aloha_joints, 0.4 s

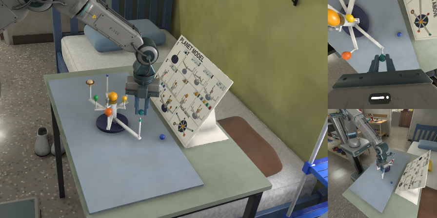R joints 25 47 16 83 -15 53 -75, 636 -151 160, -1 0 -100, 94 -33 -1, 19. Torso joints 583. Base. Camera 326 -1138 865, 31 77 -56, 95 -31 9
[0.434, 0.817, 0.282, 1.441, -0.259, 0.925, -1.315, 0.17, 0.583, 0.000, 0.000, 0.000]

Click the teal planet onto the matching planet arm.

[0.440, 0.833, 0.277, 1.455, -0.264, 0.896, -1.318, 0.00, 0.583, 0.000, 0.000, 0.000]
